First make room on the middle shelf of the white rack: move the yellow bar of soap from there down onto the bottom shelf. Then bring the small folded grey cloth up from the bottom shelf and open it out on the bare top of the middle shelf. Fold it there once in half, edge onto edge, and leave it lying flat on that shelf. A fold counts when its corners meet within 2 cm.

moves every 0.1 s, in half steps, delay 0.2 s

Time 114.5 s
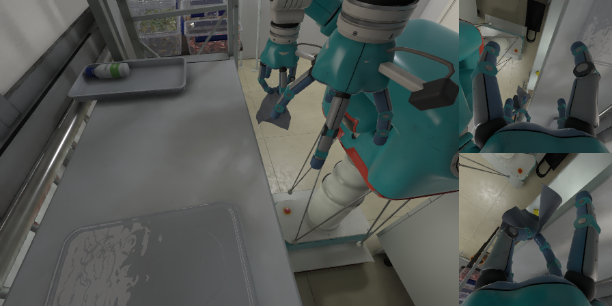C550 R529580367499600500401499489000t500493620i578500621m500506620r424500622e528529439 L535552306500600500461500408126t500572623i572500623m500428623r428500623e585505255

R502502499
hold
hold
hold
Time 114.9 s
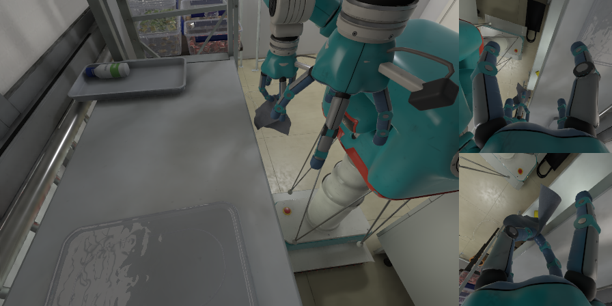C550 R530583367500600500401500489000t500493620i578500621m500506620r424500622e528530439 L535552306500600500461500408126t500572623i572500623m500428623r428500623e585505255

hold
hold
hold
hold
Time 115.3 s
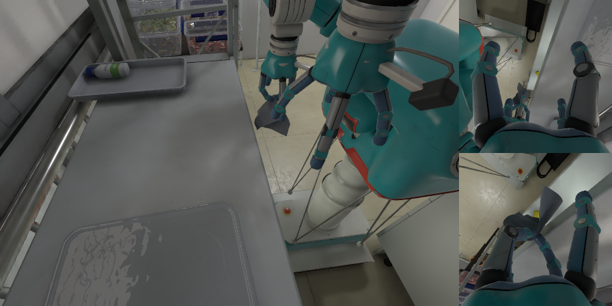C550 R530583367500600500401500489000t500493620i578500621m500506620r424500622e528530439 L535552306500600500461500408126t500572623i572500623m500428623r428500623e585505255

hold
hold
hold
hold
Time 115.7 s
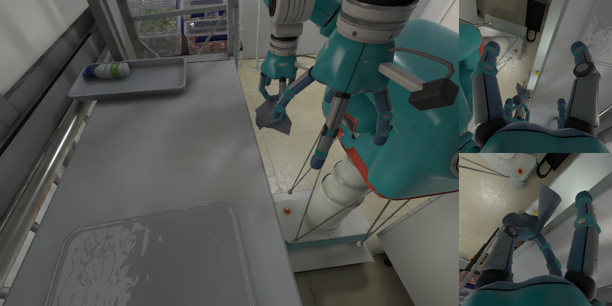C550 R530583367500600500401500489000t500493620i578500621m500506620r424500622e528530439 L535552306500600500461500408126t500572623i572500623m500428623r428500623e585505255

hold
hold
hold
hold
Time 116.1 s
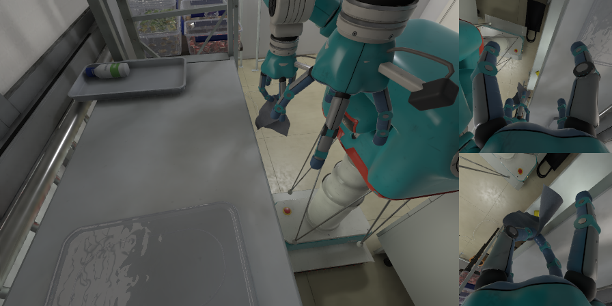C550 R530583367500600500401500489000t500493620i578500621m500506620r424500622e528530439 L535552306500600500461500408126t500572623i572500623m500428623r428500623e585505255

hold
hold
hold
hold
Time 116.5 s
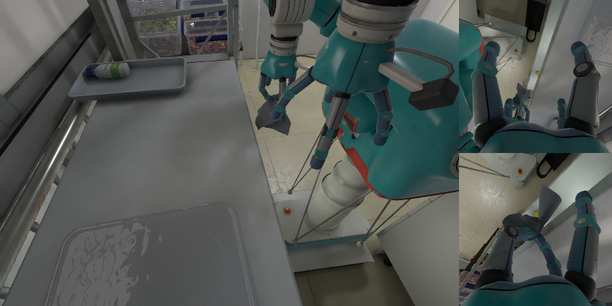C550 R530583367500600500401500489000t500493620i578500621m500506620r424500622e528530439 L535552306500600500461500408126t500572623i572500623m500428623r428500623e585505255

hold
hold
hold
hold
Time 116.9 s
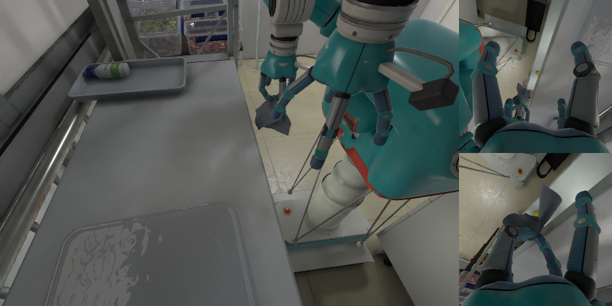C550 R530583367500600500401500489000t500493620i578500621m500506620r424500622e528530439 L535552306500600500461500408126t500572623i572500623m500428623r428500623e585505255

hold
hold
hold
hold
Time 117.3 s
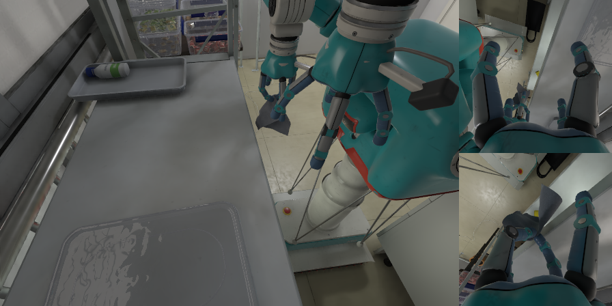C550 R530583367500600500401500489000t500493620i578500621m500506620r424500622e528530439 L535552306500600500461500408126t500572623i572500623m500428623r428500623e585505255

hold
hold
hold
hold
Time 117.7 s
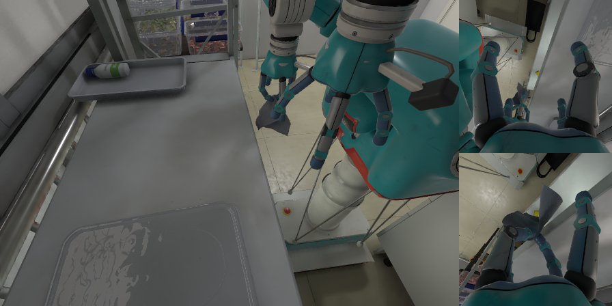C550 R530583367500600500401500489000t500493620i578500621m500506620r424500622e528530439 L535552306500600500461500408126t500572623i572500623m500428623r428500623e585505255

hold
hold
hold
hold
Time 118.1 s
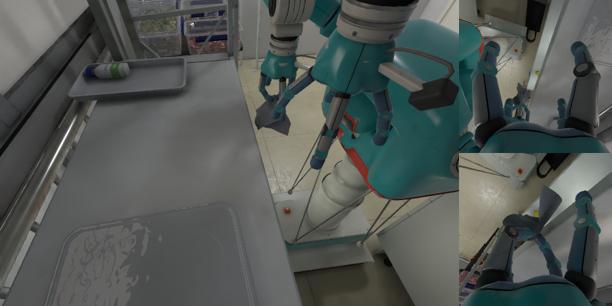C550 R530583367500600500401500489000t500493620i578500621m500506620r424500622e528530439 L535552306500600500461500408126t500572623i572500623m500428623r428500623e585505255

R498502501500490500500
R492506501499480498500
R487510500501474496500
R487514498501470496500
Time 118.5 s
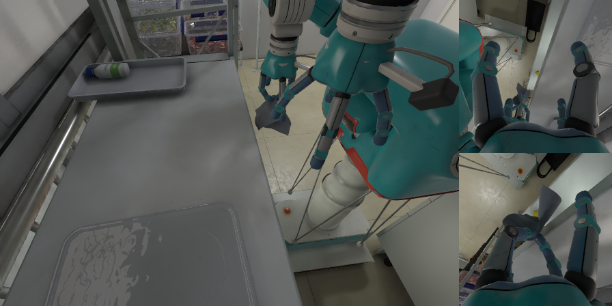C550 R529584367500600500401500484000t500493620i578500621m500506620r424500622e527532439 L535552306500600500461500408126t500572623i572500623m500428623r428500623e585505255

R484514497501472497500
R480514498501476497500
R472514497501482496500
R463516496503490495500
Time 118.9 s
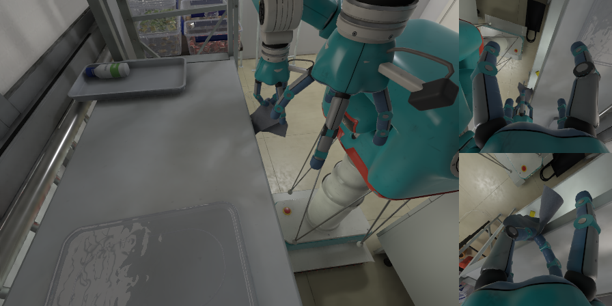C550 R525587366503600501407503464000t500493620i578500621m500506620r424500622e525536438 L535552306500600500461500408126t500572623i572500623m500428623r428500623e585505255

R458514495503496495500
R458512495503500495500
R458510495503504495500e497508484
R458510495503506495500
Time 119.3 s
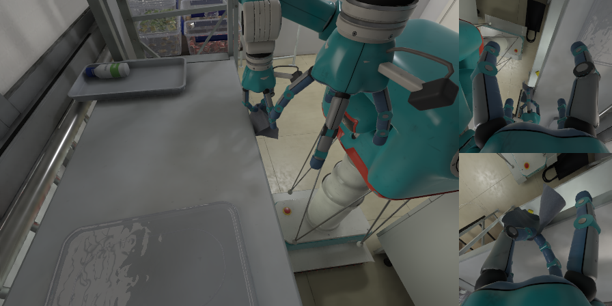C550 R517591365507600503410508458000t500493620i578500621m500506620r424500622e523541435 L535552306500600500461500408126t500572623i572500623m500428623r428500623e585505255

R460506495503508497500
R461506496503508497500
R461506496501510496500
R459506497501512496500
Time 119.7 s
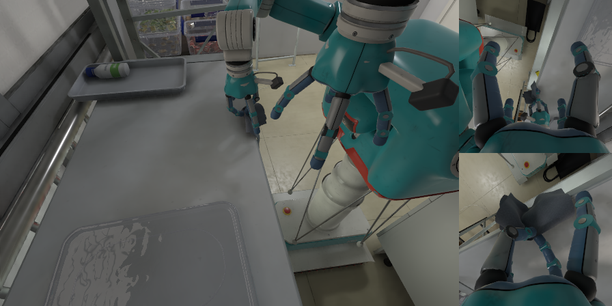C550 R508593364511599505408512463000t500493620i578500621m500506620r424500622e522543431 L535552306500600500461500408126t500572623i572500623m500428623r428500623e585505255

R459504497503512495500
R460502495503514495500
R460502495501514496500
R458502495501512496500
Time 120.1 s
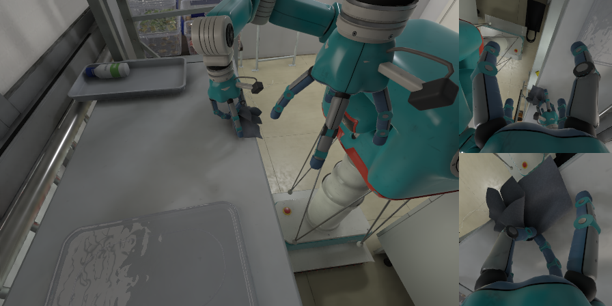C550 R498595363516599505406517471000t500493620i578500621m500506620r424500622e521546426 L535552306500600500461500408126t500572623i572500623m500428623r428500623e585505255

R458500495501510497500
R460500495501510497500
R463498498501510497500
R467498496501510497500
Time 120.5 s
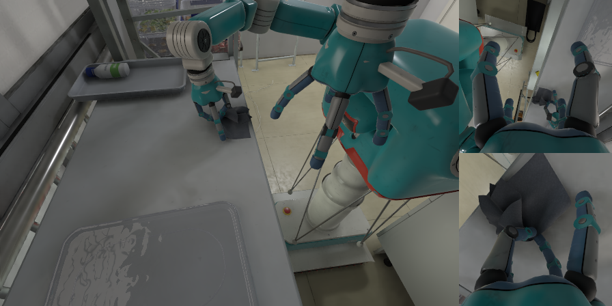C550 R489596362520598504404520480000t500493620i578500621m500506620r424500622e522549417 L535552306500600500461500408126t500572623i572500623m500428623r428500623e585505255

R482498498
hold
hold
hold
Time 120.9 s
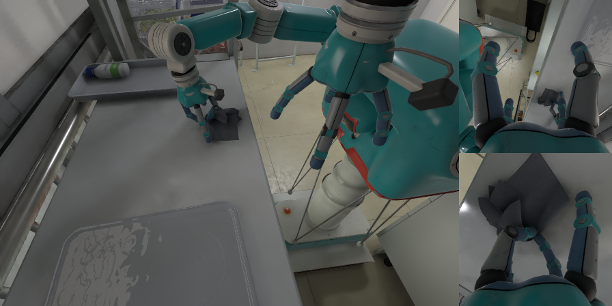C550 R484596361522597503404522485000t500493620i578500621m500506620r424500622e523551411 L535552306500600500461500408126t500572623i572500623m500428623r428500623e585505255

hold
hold
Rt500509495i501500499m500487492r499500499 Lt500492500i492500500m500507500r507500500
Rt500500498i507500496m500497497r491500495 Lt500488500i488500500m500512500r512500500
Rt500490502i514500491m500511502r485500491 Lt500489500i489500500r511500500
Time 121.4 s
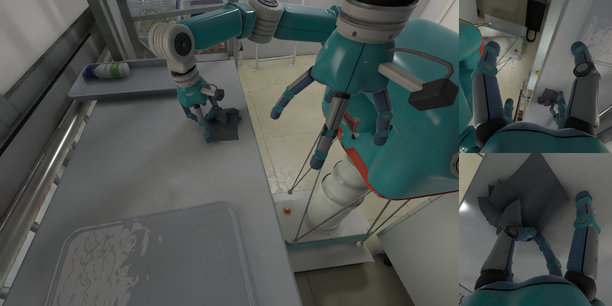C550 R484596362522598503404522485000t500493620i578500621m500506620r424500622e523551411 L535552306500600500461500408126t500572623i572500623m500428623r428500623e585505255

Rt500486503i515500490m500516504r485500490 Lt500492499i489500499m500510499r510500499
Rt500487503m500517504r489500492 Lt500494500i489500500m500510500r510500500
Rt500493501i507500494m500510502r492500494 Lt500495500i488500500m500511500r511500500
Ri503500497 Lt500495500i488500500m500511500r512500500
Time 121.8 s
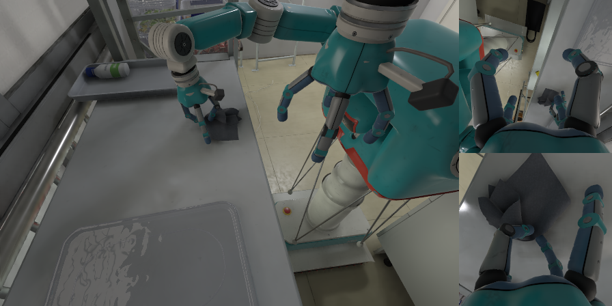C550 R484596362522598503404522485024t500480623i593500611m500518623r409500612e523551411 L535552306500600500461500408099t500557623i555500623m500444623r444500623e585505255

Rm500501500r497500498 Lt500494500i488500500m500511500r511500500
Ri503500498 Lt500492500i488500500m500511500r511500500
Ri502500498 Lt500491500i488500500m500512500r512500500
Ri503500498 Lt500491500i488500500m500512500r512500500
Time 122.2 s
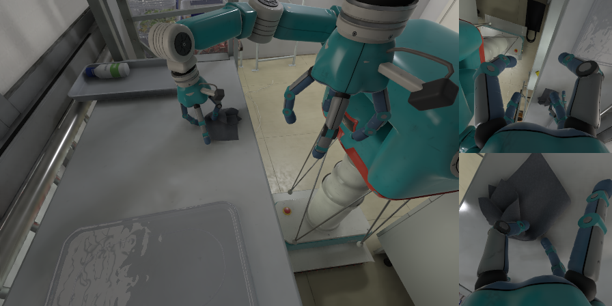C550 R484596362522598503404522485031t500478623i594500611m500522623r404500608e523551411 L535552306500600500461500408079t500550623i541500623m500457624r457500623e585505255

Lt500491500i488500500m500512500r512500500
Lt500488500i488500500m500513500r513500500
Lt500488500i488500500m500513500r513500500
Lt500488500i487500500m500513500r513500500
